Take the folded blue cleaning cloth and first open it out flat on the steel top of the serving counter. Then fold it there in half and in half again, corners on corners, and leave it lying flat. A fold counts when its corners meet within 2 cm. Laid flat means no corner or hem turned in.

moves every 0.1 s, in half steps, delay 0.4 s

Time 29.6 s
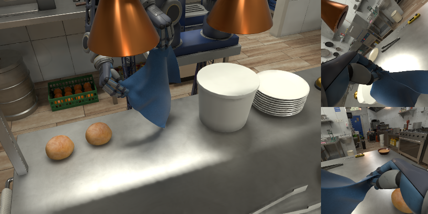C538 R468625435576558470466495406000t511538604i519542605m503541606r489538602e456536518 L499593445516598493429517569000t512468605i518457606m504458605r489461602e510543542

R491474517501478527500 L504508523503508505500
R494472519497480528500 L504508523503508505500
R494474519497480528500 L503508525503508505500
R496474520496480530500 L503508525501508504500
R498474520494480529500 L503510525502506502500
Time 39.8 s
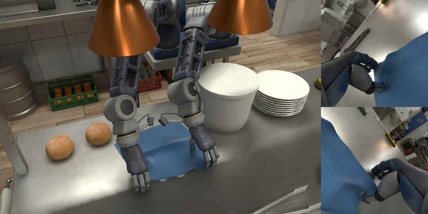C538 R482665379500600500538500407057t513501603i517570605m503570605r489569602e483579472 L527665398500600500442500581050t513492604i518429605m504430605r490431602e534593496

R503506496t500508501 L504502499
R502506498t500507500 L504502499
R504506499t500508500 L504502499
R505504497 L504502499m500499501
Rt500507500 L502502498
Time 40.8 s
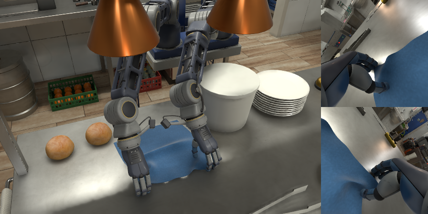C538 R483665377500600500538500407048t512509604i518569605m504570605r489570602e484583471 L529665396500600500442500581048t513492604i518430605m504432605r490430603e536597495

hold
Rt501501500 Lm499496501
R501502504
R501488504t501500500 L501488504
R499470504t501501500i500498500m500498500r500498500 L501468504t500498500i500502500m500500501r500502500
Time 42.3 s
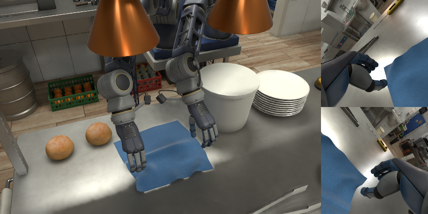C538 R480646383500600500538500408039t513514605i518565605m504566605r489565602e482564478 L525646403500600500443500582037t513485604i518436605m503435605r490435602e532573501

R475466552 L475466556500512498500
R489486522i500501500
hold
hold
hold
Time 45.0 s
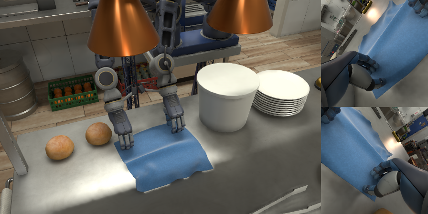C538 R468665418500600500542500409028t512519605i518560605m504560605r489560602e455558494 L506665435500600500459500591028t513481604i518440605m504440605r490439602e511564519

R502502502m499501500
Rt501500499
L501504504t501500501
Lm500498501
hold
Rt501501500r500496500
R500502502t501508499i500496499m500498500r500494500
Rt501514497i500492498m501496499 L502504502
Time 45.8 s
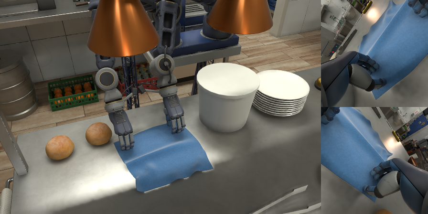C538 R468665417500600500541500409028t512519604i517559605m503559605r489560602e455558494 L506665435500600500459500591028t512481604i518441605m504441605r490439602e511564519

Rt501517496i500490498m501495499 Lm499499500
R502502502t501509498i500495499r500498500
Rt500501500i500499500r500497500 Lt501499500
R502502502t499485504i500509502m499507502r500506500 Lm500499500
Rm499508502 Lt501499499
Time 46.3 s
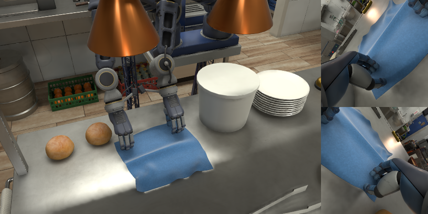C538 R468665417500600500541500409019t513525603i517556604m503557604r489555602e455558494 L506665435500600500459499591028t513481605i518441605m504440605r490439602e512564519

R500502502i500510503m499509503
Rt499489502i500508502m500508503
Rt499489501i500508501m500507502 L504504503
R501504506500502500500t499488501i501509501m500507502
R500504510t499490501 L501506504m501499501
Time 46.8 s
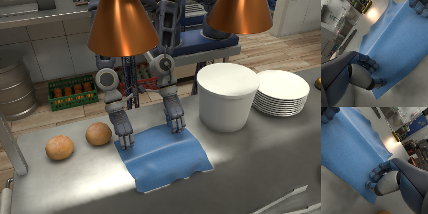C538 R469666417500600500541500409015t513528603i517554604m503556604r489558602e455559494 L506665435499600500459499591029t513481605i518440605m503440605r490439602e512564519

R498504520500502500500i501506501 L500506508500502500500
R497502528500504500500t500494501 L502506513t500500501
R495504534500504500500i500502500 L500506518500504500500
R495504536500504500500t500498501i500498500m500500501 L499504524500504498500t499501501
R497502536502504500500i499496499 L499506528500506498500t499503500
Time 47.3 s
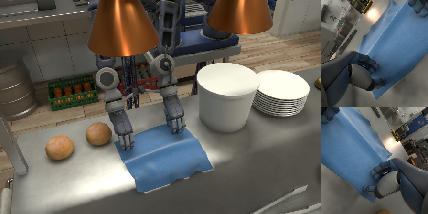C538 R468665418500600500540500408031t512518604i518561605m503561605r489560602e454558495 L506665435500600500459500591028t513481604i518441605m503440605r490439602e511564519

R497504536502504500500t501500500i499495499m500498500 L499506528500506500500m499500500
R497504534500504500500t501501499m500498500 L500506529500506500500t499504500
R495504534500504498500t501502499m500497500 L499506526t499504501m499501500
R498504522 L498504518502502500500t499504501
R500502510502502500500t500502500m500497500 L500504510
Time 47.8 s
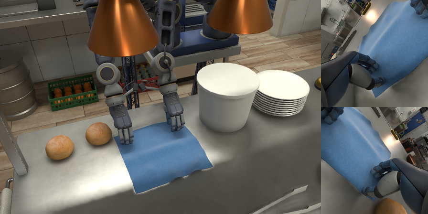C538 R467665425500600499537500407036t512515605i518563606m503564606r489560602e447557501 L506665439500600499462501593026t513478604i518440605m504439606r490439602e509562522

Lt499504501
hold
Rt500502500
R499498504 L501500504t500503500
R497482506 L501486506m501500500
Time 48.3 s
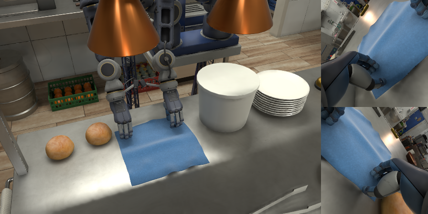C538 R467665430500600500534500406030t513517604i517560605m503561606r489560602e442558507 L505665443499600500465500594028t512481604i518440605m503440605r490439602e508561525

R497466504 L501470504
R500456500 L502458502t501499500
R501452494t500496500i500504500m500504499r500504500 L505452497t501502500i500496500m500496500r500496500
R499442484 L509442487
R502432470m500504500 L512432478498502500500t500502500
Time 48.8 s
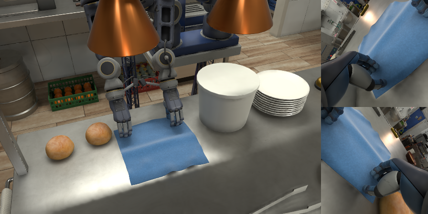C538 R466663431500600500534500406028t513519604i517560605m503559606r489560602e443556507 L505664443500600500465500594031t512483605i518440605m503440605r490439602e508560525

R504424460 L516426472
R505420454 L519420467500500498500
R503420452 L519418465
R504430458 L516428469
R502458478 L509458483
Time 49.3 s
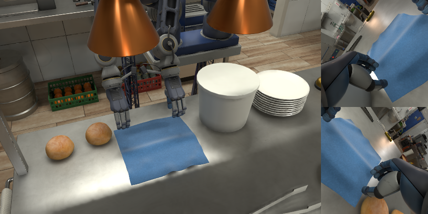C538 R466648426500600500534500406035t512516604i517563605m503563605r489564602e457544506 L507649440500600500466500594036t513485605i518437605m504437605r490436603e515551526

L503486496
hold
hold
hold
hold
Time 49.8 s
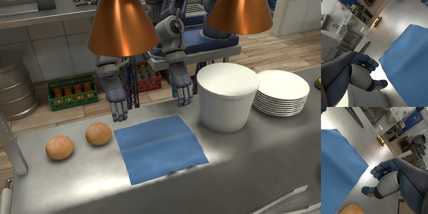C538 R467632416500600500534500406036t512515604i517564605m503564605r489564602e472538503 L511633432501600500466500594036t513485605i518436605m504436605r490436603e526544524

R500500502
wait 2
R514532489 L509532483500502500500
R527568475498502500500 L516566462500504502500
R532582472500504498500 L519580457500506502500
R527576477500506500500 L516574462
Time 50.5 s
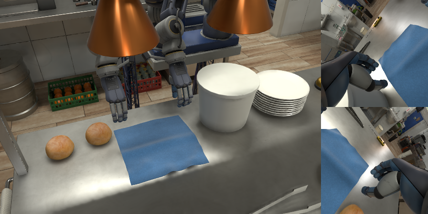C538 R467633416500600500534500406036t512515604i517564605m503564605r489564602e472538503 L511633432501600500466500594036t513485605i518436605m504436605r490436603e526544524

R520568483 L511570474500504500500
R512562490498502500500 L507564485
R505552497 L503554496
R502544502 L502546500
R500536502 L500536502
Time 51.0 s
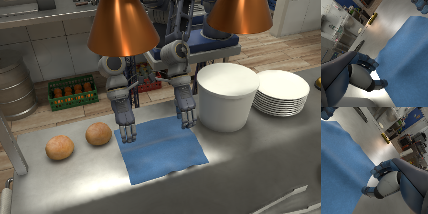C538 R473651409500600500531500405036t512515604i517564605m503564605r489564602e469548494 L514650423500600500469500595036t513485605i518436605m504436605r490436603e525556514

R502528502 L500528502
R502514502 L502514502
L502502502
hold
hold
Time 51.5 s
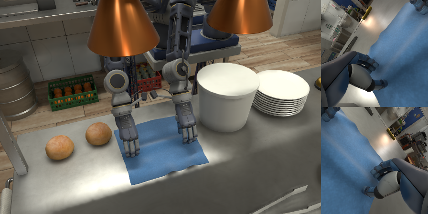C538 R474664408501600500531500405036t512515604i517564605m503564605r489564602e463558489 L515664421500600500470500595036t513485605i518436605m504436605r490436603e523566510

hold
R500500502 L502502502
R500502502 L502504502
R500504502 L502504502
L502506502
hold
Rt500506500i500496500m500495500r500494500 L501506504t500493500i500505500m500505500r500506500
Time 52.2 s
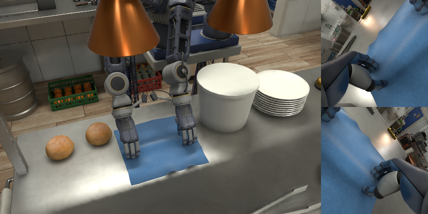C538 R474665408501600500531499405036t513515604i517564605m503564605r489564602e461560489 L515665421500600500470500595036t513485605i518436605m504437605r490436603e522567509

hold
R501504504i500496500m500495500 Li500505500r500506500
Rt500505500i500496500m500495500r500494500 Lt500494500i500505500m500505500r500506500
Rt500504500m500495500r500494500 Lt501494500i500505500m500505500r500506500
Rt500504500i500496500m500495500r500494500 L502504502t501494500i500505500r500506500
Rt500505500i500496500m500495500r500494500 Lt501493499i500505500m500505500r500506500
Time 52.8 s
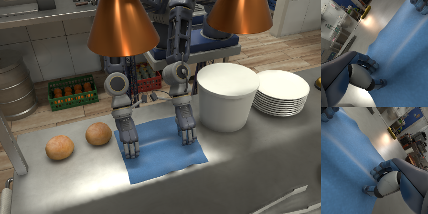C538 R474665408500600500531500405029t513518605i517560605m503559605r489559602e461560489 L515665421500600500470500595029t512482605i518440605m504441605r490441603e522568509

Rt500505500m500496500r500494500 Lt500493499i500506500m500505500r500506500
R500502502t500505500i500496500m500496500r500494500 Lt500493499i500506499m500505500r500506500
Rt500505500i500496500m500495500r500494500 L501506504i500507500m500505500r500506499
Rt500505500r500494499 L501506504500500500500t500494500i500507499m500505500r500506499
Rt500505500i500496500m500496500r500494499 Lt499499500i500501500m500505500r500506500
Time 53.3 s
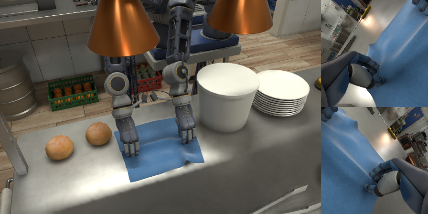C538 R474665408500600500531500405018t512523605i517555605m503552605r489551603e462560489 L515665421500600500470500595019t512478605i518446606m504447605r490449603e522568509

Rt500505500i500496500m500496500r500494500 Li500500499m500505500
R500504502t499505500i500496500m500496500r500495500 Lm500505500r500505500
Rt499506499i500496500m500496500 Lm500505500
Rt499506499i500496500m500495500 Lm500506500
R499504504t499501499i500495500m500495500 L503508507t499491498i500504499m500502499r500498500
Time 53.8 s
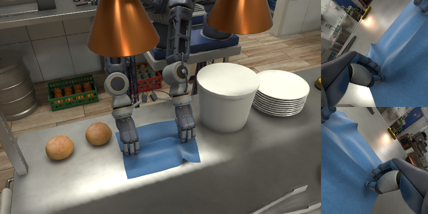C538 R474665408501600500531500405006t513529605i517550605m503546605r489542602e462560489 L515665421500600500470500595009t514474605i518450606m504454605r490458602e522568509

Ri500495500m500497500 Lt501475490i499513495m501506496
R499504504i500494499m500500499 Lt503462479i499521490m501509493r500498500
Rm500499499 Lt504464477i499521489m501511493
R499502504t501519494i499490496m501495498
Rt503533484i498482491m501490495
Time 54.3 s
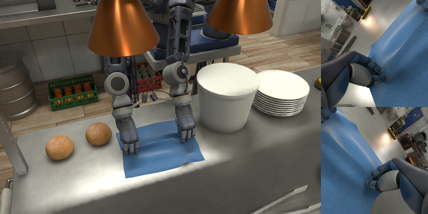C538 R474665408500600500531499405001t513530605i517545606m503541606r489539602e461560489 L515665421500600500470500595004t515471604i518451605m503460605r490461602e522568509

R499504504t506542474i498476486m502486492 Lt504465477i500521489r500501500
L504506503
hold
hold
Rt506540474
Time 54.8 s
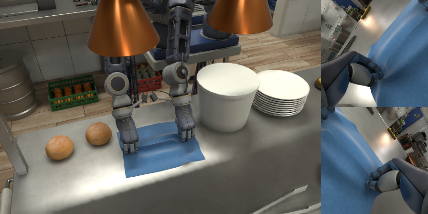C538 R474665408500600500531499405000t514531605i518543606m505541606r489538602e461560489 L515666421500600500470500595000t515467603i517453604m503459604r490460602e521568509

Ri497474486m502485492
hold
Ri497474485
Rt506542473m502485491
R499502504 L503504505
R499484504 L503488505
R500466500 L504468503m502512493r500501500
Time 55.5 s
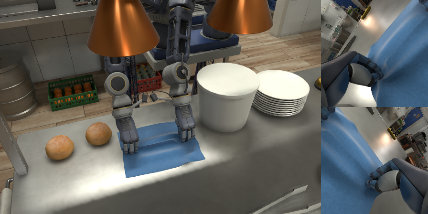C538 R474665408500600499531499405000t514531605i518542606m503540606r489538602e461560489 L515666421500600500470500595000t515467603i517453604m503459604r490460602e521568509

R504448491498498500500 L505448495498498500500m502513493
R509440483496496499500 L507440487494496499500t504464477i499522489
R515436476494494499500 L509436483493494496500
R516434471492494498500 L510434480493492496500
R520436463493492496500 L513438474493490496500t504463476i498522488m502514492
R521444457493490496500 L516442469493490496500
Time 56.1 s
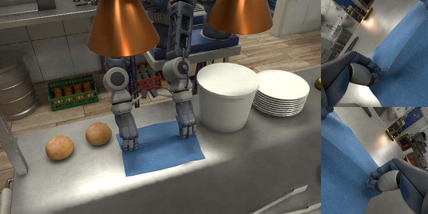C538 R475659407501600499531499405000t514532605i518543606m503541606r489538602e465556490 L515660421500600499469500595000t515467603i517454604m502459605r490461602e523564510

R524450452491490496500 L517450465493490496500
R525456448491490496500 L520456463491490496500
R525466448493490496500 L520466463491490496500m501514492
R527476448493488496500 L520472461493488496500
R527486448493490496500 L520484461493490496500m501514492
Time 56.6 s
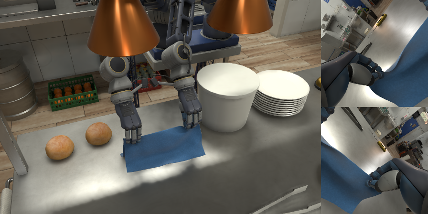C538 R479643398503600493538493408000t514532605i518543606m503541606r489538602e472551490 L519644413503600493462508592000t516467604i518454605m503459605r490461602e525560512

R524494452493492496500 L517492465494492497500i498523488
R514498470 L510496480t503462475
R504498491498498500500 L505496495498498500500
hold
L499498504m502514492
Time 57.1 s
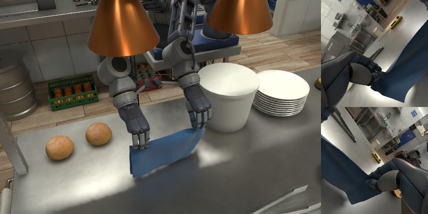C538 R486635383508599487546485413000t514532605i518543606m503541606r489538602e476558483 L524635402508599486454516587000t516467604i518454605m503460606r490461602e527565508

hold
hold
hold
Le513498494
Le524496491
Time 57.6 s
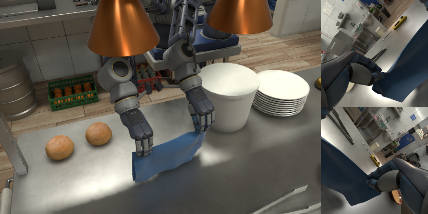C538 R488635378509599485548483414000t514532605i518543606m503541606r489538602e477562481 L525635399509599485452517586000t516467604i517455605m503460605r490461602e527568506

Le527496489
Le527498489
Le527498489
R499500506 L499500506e522498492
R489518522494500499500 L489516524494500497500e495488507
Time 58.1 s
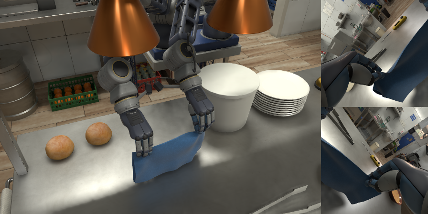C538 R488635378509599485548483414000t514532605i518543606m503541606r489538602e477562481 L525635399509598485452517586000t516468604i517455605m503461606r490461602e530567505

R476536540489500496500 L479534543489500496500e462482525
R469540553487500493500 L471540555487500493500
R470540557489500494500 L470542557489500494500
R470540557489498494500 L470540557489500494500
R470542557489498494500 L472540558489500494500
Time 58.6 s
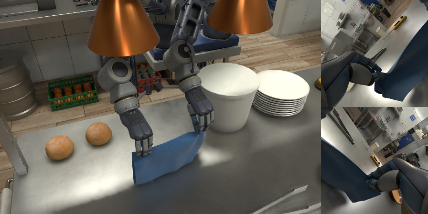C538 R487637380509598484548481414000t514532605i518543606m503541606r489538602e474562482 L524637401510598484452519586000t516468604i517455605m503461605r490461602e534565504

R471542555489500494500 L473542556491500494500
R473540552491500494500 L473542552493498496500
R474538550493500496500 L474540550493498496500
R476536548494500497500 L474536548494500497500
R477532544 L477534546496500497500
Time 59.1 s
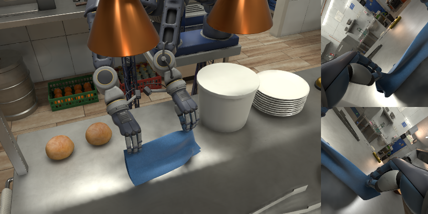C538 R479649394514595473547470417000t514532605i518543606m503541606r489538602e448567494 L516648415515595473454531583000t516468604i517455605m503461606r490461602e517564515

R480528541498498498500 L482528541
R482524539 L482524539
R483520535 L483520533
R490510520 L490510520
L498504510t503461475i499523487
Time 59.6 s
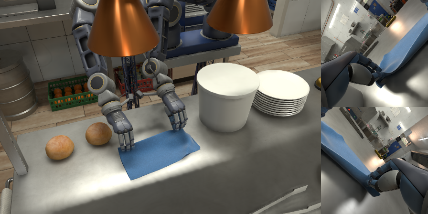C538 R472659407518593468546463419000t514532605i518543606m503540606r489538602e428583508 L509659428518593468454537581000t516468604i517455605m503461606r490461602e504569523

R502498502
hold
Rt505541474 L502498502t503462476
R502496500t503531484i498483491m501493495r500504500 L502498500t501472485i499516492m501506495r499496501
R502496498t500508496i499500498m500507498r500509500 L503496496t498493496i500500498m500492498r499487501
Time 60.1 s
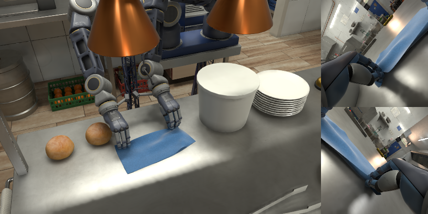C538 R468664413518593468546463419000t514532605i518543606m503540606r489539602e424587514 L506664434518593468454537581000t516467604i517455605m503461605r490461602e499571527

R505496497t499491500i500513500m500514500r500515500 L505496495t497510500i500489500m500485500r499485500
R505494497t499488500i500517500m501514500r500516501 L505494495t496513500i499488500m501485500r500488500
R505494497t499485500i500514499m502513500r501510500 L505494497t496515501i499488501m501487501r501492499
R503494496t499495501i500504500m501504500 L505494497t498507501i500496501m502494500r501495499
Rt500495500i500503500m500505500r500505499 L502494500498500500500t500505500i500496500m501495500r500493500
R499494504t500498500r500505500 L499494506
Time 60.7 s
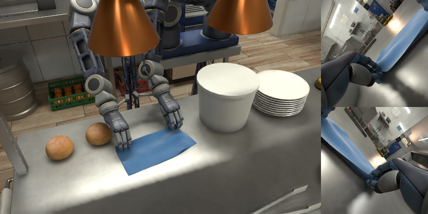C538 R469663412518593468546463419007t513530604i518549605m502550605r489549602e424587513 L506663433518593468454537581007t514469603i518449604m502451605r489449603e500571526

R495492515i500502500m500503500 L493494515i500498500
R491490523 L489490522t500504500i500496500m500496500r500496500
R486488528 L486486530
R486480528t500497500i500503500m500503500r500503500 L486478530
R489464522 L491462523502502500500
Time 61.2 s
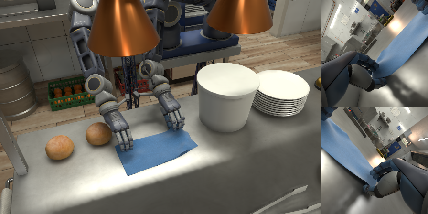C538 R469663412518593468546463419029t512519604i518561605m503560605r490560602e425586512 L506662433519593467454538581029t513482604i518440605m503440605r489440602e500571526

R495450513502498502500t500494500i500505500m500505500r500505500e517436505 L495446513504504501500t500506500i500494500m500494500r500494500
R498446500505492505500t500484500i500515500m500515500r500514500e548408475 L501444504508512502500t500514500i500486500m500486500r500486500
R499448484509484508500r500514500e575398450 L505448497512520502500
R501452472512476513500e595408433 L507456493518524503500t500509500
R503456466513474515500e598434428 L510462490519528506500
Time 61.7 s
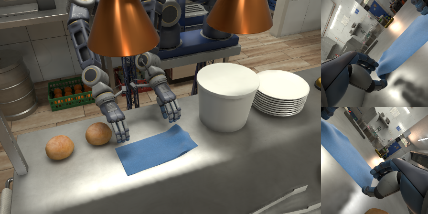C538 R465657418518593468546463419034t512516604i518563605m503563605r490563602e423582518 L503656439518593468455537581037t512485604i518436605m503436605r489436602e499565531

R503458464515472515500 L512464490521530506500
R503460464515472515500 L510464490522530504500
R503460464515472515500 L509462487520530504500
R503462464515472515500 L509462487519530506500
R505462462515472515500 L510462490521530506500
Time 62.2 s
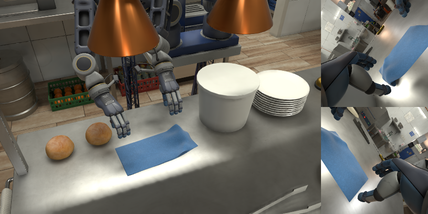C538 R465645411514597480564476427064t512501604i518577605m503577605r490578602e442559505 L504645438509597478473523593064t512499604i518423605m503423605r489423602e510551531

R505466466515474515500 L510464490519530506500
R503478482510484510500 L507476495512520502500
L502488500
R500496502
hold
